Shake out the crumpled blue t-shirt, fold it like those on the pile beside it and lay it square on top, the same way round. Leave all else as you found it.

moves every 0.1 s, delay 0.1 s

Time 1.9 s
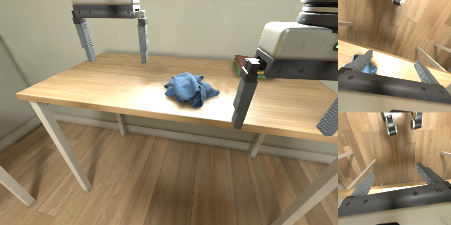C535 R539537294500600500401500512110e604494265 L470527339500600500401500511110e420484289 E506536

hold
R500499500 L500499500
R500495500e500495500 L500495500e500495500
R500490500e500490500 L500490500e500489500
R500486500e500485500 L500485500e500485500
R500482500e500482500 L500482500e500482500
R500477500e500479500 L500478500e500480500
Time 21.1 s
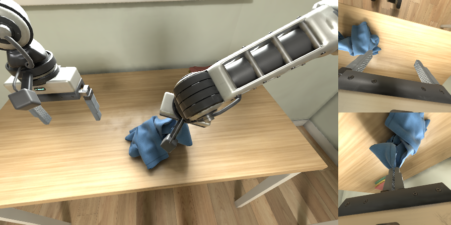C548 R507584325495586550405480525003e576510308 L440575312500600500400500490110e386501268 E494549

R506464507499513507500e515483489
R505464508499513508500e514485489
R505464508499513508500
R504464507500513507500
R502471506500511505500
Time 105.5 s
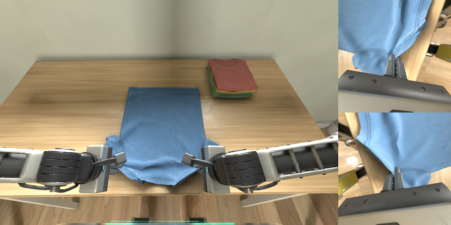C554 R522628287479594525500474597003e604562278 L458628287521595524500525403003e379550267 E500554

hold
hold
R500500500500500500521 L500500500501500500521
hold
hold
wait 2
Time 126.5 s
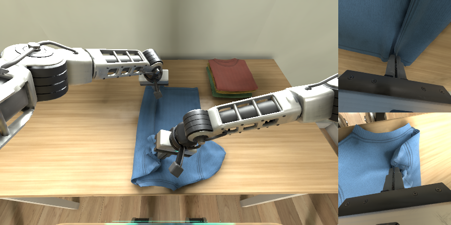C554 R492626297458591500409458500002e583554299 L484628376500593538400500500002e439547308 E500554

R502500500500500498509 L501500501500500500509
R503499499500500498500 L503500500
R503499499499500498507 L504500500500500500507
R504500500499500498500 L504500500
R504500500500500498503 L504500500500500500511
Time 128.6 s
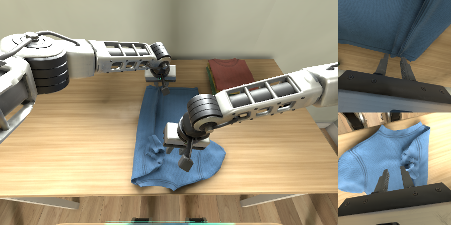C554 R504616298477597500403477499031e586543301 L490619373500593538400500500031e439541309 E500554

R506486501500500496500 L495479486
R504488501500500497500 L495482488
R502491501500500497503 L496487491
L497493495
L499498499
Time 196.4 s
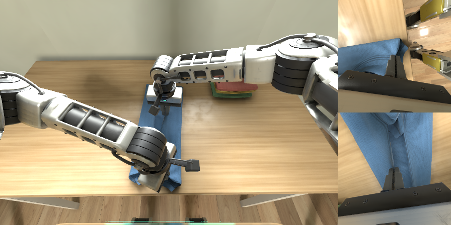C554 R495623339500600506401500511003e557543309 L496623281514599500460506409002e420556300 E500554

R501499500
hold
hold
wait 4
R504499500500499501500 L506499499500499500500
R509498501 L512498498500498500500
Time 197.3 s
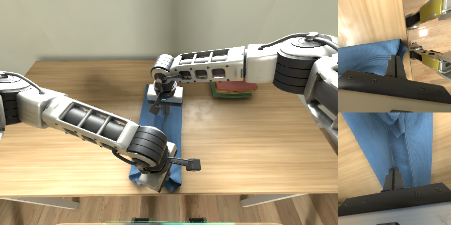C554 R496623339500600506401499511003e559543309 L497623281514599499460505409002e421557301 E500554

R514497502501499500500 L517498498500496500500
R515497501 L519498498500495500500
R513498501500498500500 L517498497499495500500
R511500501 L513498497499495500500
R507500501500499500500 L509499498500495500500
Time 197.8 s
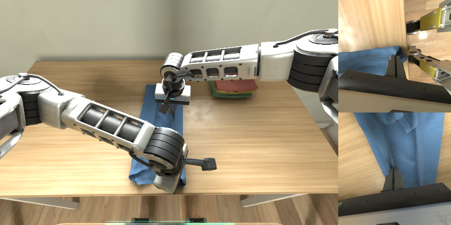C554 R503622340499600507400499508003e565542308 L506621280514599500468505406002e430560302 E500554

R504500501500498500500 L505501498500496500500
R500502500 L501502499499497500500
R497504500 L497503499
R492508500 L492507499
R489510500 L488509499e490499498
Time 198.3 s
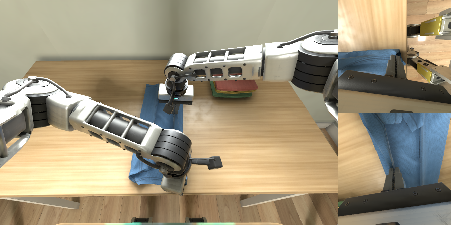C554 R504622340499600507400499506003e566542308 L507622279514599500473504404002e431561301 E500554

R489510500 L487508499
R490507500 L490506500
R495504500 L494504499
R498501500501500500500
hold
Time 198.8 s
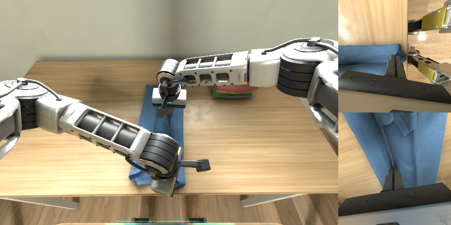C554 R499627340499600507400499506003e560545308 L502626279514599500473504404002e426561300 E500554

hold
hold
hold
R501500501500500500515 L500500500500500500516
hold
hold
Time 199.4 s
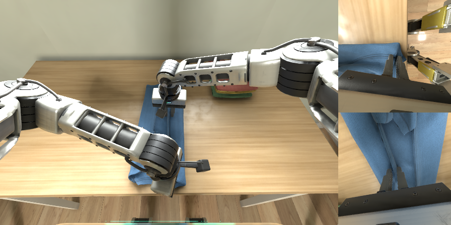C554 R499627340499600507400499506018e560545308 L502626279514599500473504404018e426561300 E500554

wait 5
R499501499
hold
hold
hold
R500490500500500500503 L499491501500500500503
R501480499500501500507 L497482501500500500507
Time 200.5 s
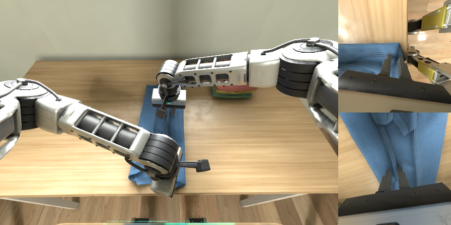C554 R499627339499600507400499506018e560545308 L502626279514599500473504404018e426561300 E500554

R503477498499503500500 L494479502
R504479496498506501500 L492482502500499500500
R507485494497511503500 L491487502500498498500
R510490491497514504505 L489492502499497497504
R512493488497515505500 L487495503499497497500
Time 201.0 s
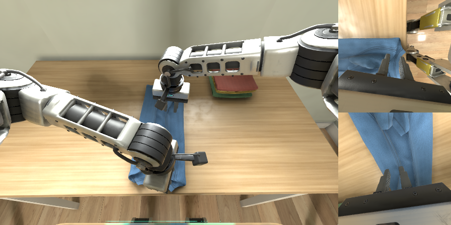C554 R501616338498600505401497516025e565540308 L498617280515599500474504403025e421556301 E500554

R514494487497515505500 L486496503499497497500
R517495486497515505500 L485496503499497497500
R518496484496515505504 L484497503499496496504
R518497482496515505500 L483498502499496496500
R517497481497515505500 L483498502499497497503
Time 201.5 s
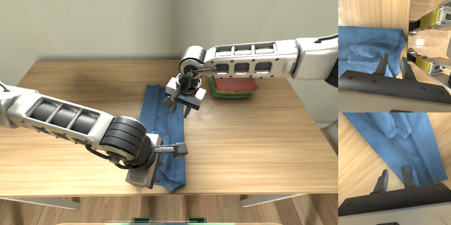C554 R509613330489599501411490544034e580539305 L490614281522598500481504402033e408553296 E500554

R515497481497515505500 L483498502500497497500
R513498481496514505504 L484499502500497497500
R511499481496514505500e520499488 L484499501499497497500
R508499481497515504500 L485499501499497497503
R504499480497515504500 L487500501499497497500
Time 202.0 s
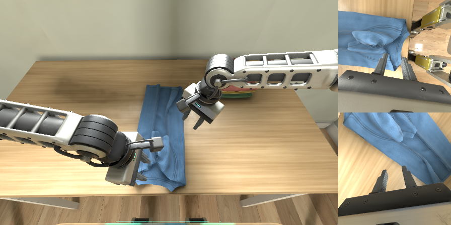C554 R517612319479598500431485570038e596539296 L480613282529596500488504401039e392549285 E500554

R501500479496515504500 L488500500499498498500
R500501479495515503500 L488500500500499498500
R500501479495515503503 L488501500500499499500
R499502477495515503500 L489502500499499499500
R499503476495515503500 L490502500499499499503
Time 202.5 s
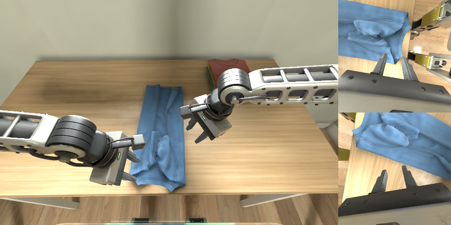C554 R518612307472596499455488588041e602542291 L474613282532595500491503400039e385547278 E500554

R498503475494515503500 L489503500500498498500
R498504474495515503500 L489503500
R498505473495515503500 L490503500500499499500
R499505472495515503503 L491504500499499499500
R498505472495515503500 L491504500499499498500
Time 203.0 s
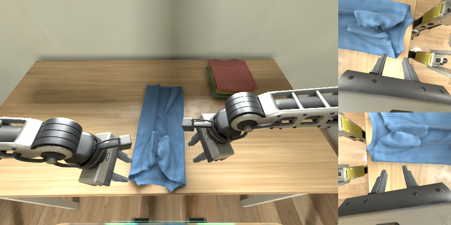C554 R517614294467594499480494598041e605546287 L468615283535594501493503400042e380545272 E500554

R497506472495514502500e503511492 L492504500
R497505477496512502500 L493504500500499499500
R497504483497509502500 L495503500
R499502491
hold
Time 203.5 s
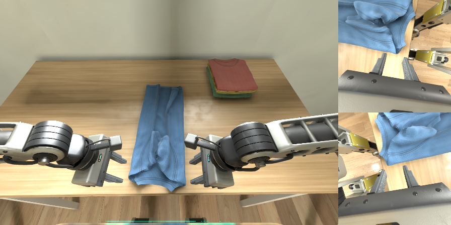C554 R515617280462593500505502600044e607553281 L464617282537593500495502400042e377543267 E500554

hold
R496502498500500499500 L503501500
R491503496500500498495 L506503498500500501500e507503510
R487506494500500497500 L508506497500500503500
R486509493500500496497 L510508497500500504497
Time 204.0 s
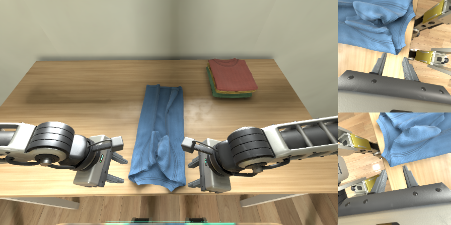C554 R514617279464593500505502600038e605555283 L466618282536593500495502400042e378544269 E500554

R488511494500500496500 L509510497499500503500
R491512497500500497500 L507512499500500502500
R494515499 L505515499500500502500
R496516500 L504516499
R497514500 L502515500
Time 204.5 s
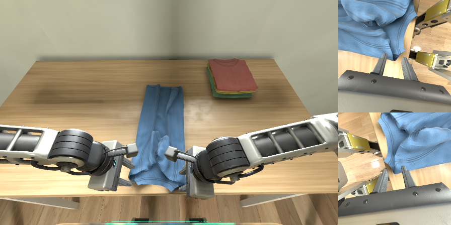C554 R508624277469595500505502600035e596562287 L470624281531595500495502400039e384550275 E500554

R499511500 L501511500
R500507499 L500506500
R500502500 L500502500
hold
hold
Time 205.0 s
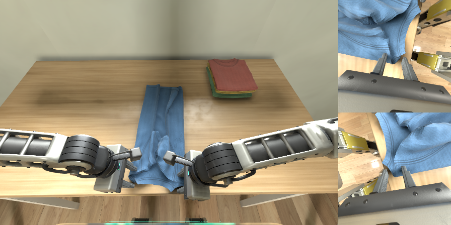C554 R507629277469595500505502600035e595564286 L470629281531595500495501400039e385553275 E500554

hold
R500501500 L500501500
hold
R499502500 L501501500
L501502500
hold
R500501500500500500493 L500501500500500500493
R500501501 L500501501
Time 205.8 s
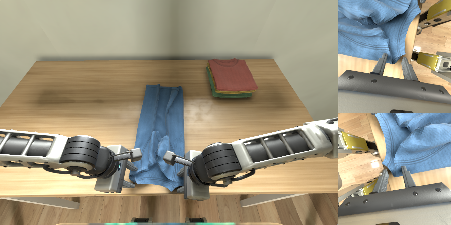C554 R507629277469595501505501600029e594564286 L471629281531595500495502400037e386553276 E500554

R500501501499500500491 L500501502500500500486
R500502502 L500501503
R500502502500500500493 L500501503499500500490
R500502502 L500502503499500500490
R500502502499500500495 L500502502500500500494
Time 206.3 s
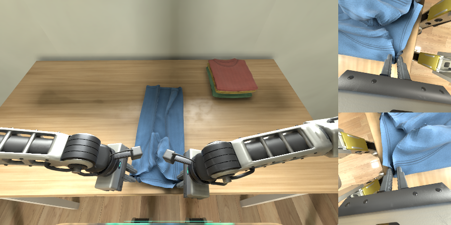C554 R507629278469595500505501600013e594564287 L471629282531595500495501400014e386553276 E500554

R500502502 L500502503
R500502503500500499500 L500502503
R500503503500500499495 L499502503
R500502503 L499502503
L499502503
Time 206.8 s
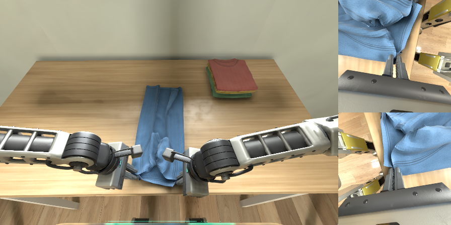C554 R507629279469595499505502600003e594564287 L471629283531595500495502400008e386553276 E500554

R500503502
L500503502
hold
hold
R501498503500500500500 L499497503
R502492505501500501500 L499492505500499499500
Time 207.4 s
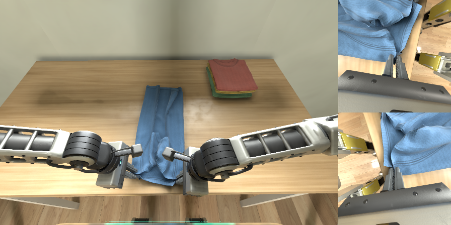C554 R507629279469595500505502600003e594563287 L471629284531595500495502400007e386553276 E500554

R501484507 L499485507500499498495
R501478509500500502500 L500479508
R501477511500500502500 L500478510500500499500
R502479512500500502500 L500479511500500498500
R501479512 L500480512
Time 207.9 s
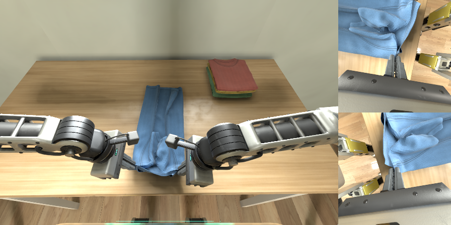C554 R508618285466594500505501600003e598557288 L471618289534594500496502400004e383547276 E500554

R500479513500500501500 L500480513500500499500
R501481515500500501500 L501480514
R501481516500500501500 L501481514500500499500
R501482517500500501500 L501481516
R501482517500500501500 L500481517500500499500
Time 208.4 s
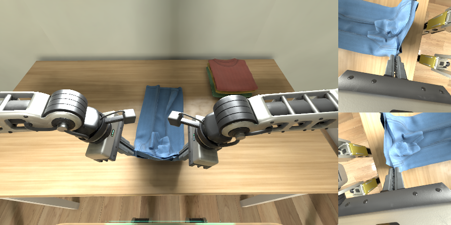C554 R508607293464593500505501600003e600550290 L471607297536593500496502400004e383542278 E500554

R501482518e502486504 L501482518
R500484519500500501500e501486505 L501483518500500499500e503488506
R500488517 L501486515e503491506
R500491512 L501491511500500499500e502497503
R500495506 L501496506e502499502
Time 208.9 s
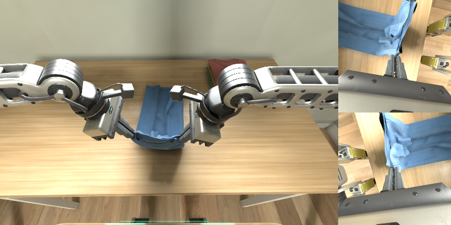C554 R508599302463593500505502600003e600544292 L471599305537593500496502400004e384537280 E500554

hold
L500500500
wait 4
L499501500
hold
hold
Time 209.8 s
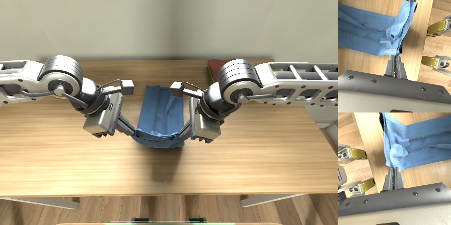C554 R508599302463593500505502600003e600544292 L471599305538593500496502400004e384537280 E500554

hold
hold
R500494505501500500500 L500494505501500500500
R501488512502500500500 L501487511502500500500
R501483518503500500500 L501482518503500500500
R501480523504500500500 L501480524504500500500
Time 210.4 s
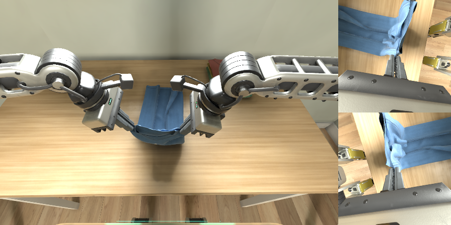C554 R508594307463593503505499600003e600541293 L471594310538593503496505400004e384535281 E500554

R500480525504500500500 L502480526504500500500
R501483526504500500500 L502483526504500500500
R501486525504500501500 L501486525504500501500
R501489525504500501500 L501489526505500500500
R501493526504500500500 L501493526505500500500
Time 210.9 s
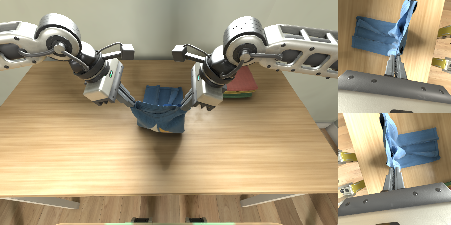C554 R509586319462592509505492600003e599537294 L472586323537592509495512401004e387533285 E500554

R501497527505500500500 L501497527505500500500
R501501527505500500500 L501501527504500500500e509499509
R501504527504500500500 L502505528504500500500e509500509
R501508528504500500500 L502508529505500500500e511502510
R501511528505501500500 L501511528505500500500
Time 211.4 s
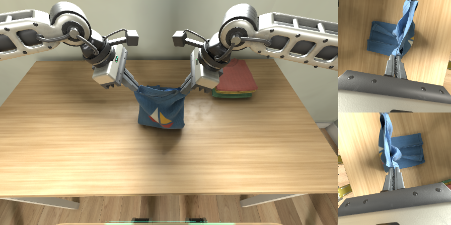C554 R509586336462591517504484599003e596537297 L473587340537591517495520402004e393533290 E500554

R501513528505501500500 L501513528505500500500
R502515528504500500500 L501514528504500500500
R502516527504500500500 L501516527504500500500
R501516525505500500500 L502516526505499500500
R501516524505500500500 L501517523505499500500
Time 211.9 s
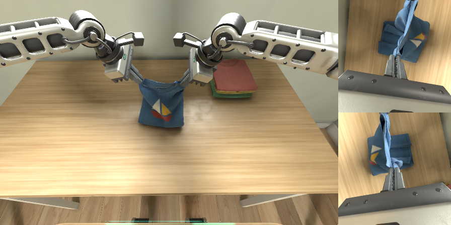C554 R510595351462590524505476597003e591541299 L474595355537590524495528404004e399537295 E500554

R501517523504500500500 L501517522505500500500
R502519521504500500500 L501519521504500500500
R501521520505500500500 L501520521504500500500
R501522519505500500500 L501522520504500500500
R501523518504500500500 L501523519505500500500
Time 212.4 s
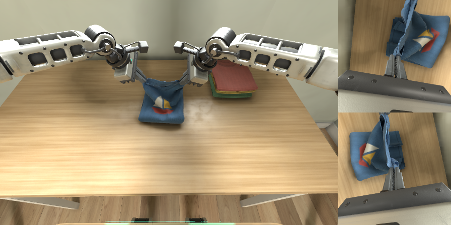C554 R511606363462587531504468595003e586547300 L474606367537588531495535406004e405543298 E500554

R501524518504501500500 L501524517505500500500
R501524516504501500500 L500524516504500500500
R501524515504500500500 L500524515503500500500
R501524514 L501524513503500500500
R501520510502500500500 L501520510
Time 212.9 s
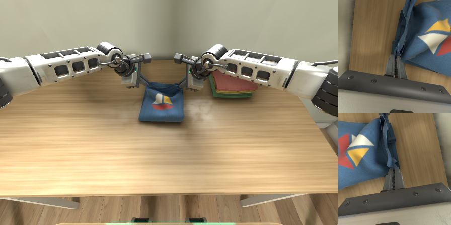C554 R511619371462585536504463593003e579554301 L475619375537585536495541409004e413551300 E500554

R500514507 L500514507502499500500
R500508503 L500507504
hold
L500500500
hold
R500499500 L500499500
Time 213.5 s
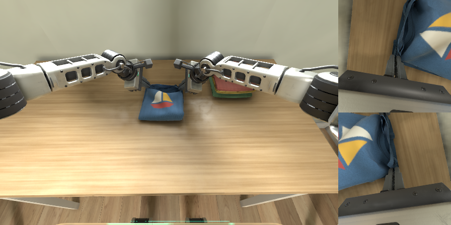C554 R511623373462585537505462592003e577556301 L475623377537585538495543410004e416553300 E500554

R500492497 L499492497499500500500
R500484492499500500500e510488501 L499483492498500500500
R499475486497500500500 L499474486497501500500
R498469481496500500500 L499470481496501500500
R499468479496500500500 L498468479496500500500
